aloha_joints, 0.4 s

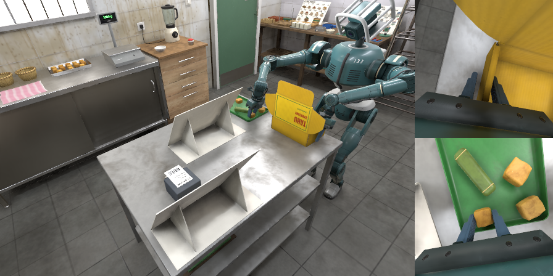R joints 86 33 -92 68 -103 93 -55, 577 -277 848, 0 -24 -97, -100 0 0, 37. L joints 109 28 -123 104 -105 56 81, 526 116 854, 41 -1 -91, -1 -100 1, 30. Torso joints 317. Base. Camera 1543 588 1634, -46 -65 -60, -79 61 -6
[1.906, 0.491, -2.155, 1.809, -1.830, 0.977, 1.416, 0.27, 1.506, 0.579, -1.599, 1.185, -1.798, 1.627, -0.961, 0.33, 0.317, 0.000, 0.000, 0.000]

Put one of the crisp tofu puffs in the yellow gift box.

[1.990, 0.537, -2.116, 1.905, -1.780, 1.046, 1.422, 0.27, 1.506, 0.580, -1.599, 1.187, -1.799, 1.626, -0.960, 0.33, 0.317, 0.000, 0.000, 0.000]
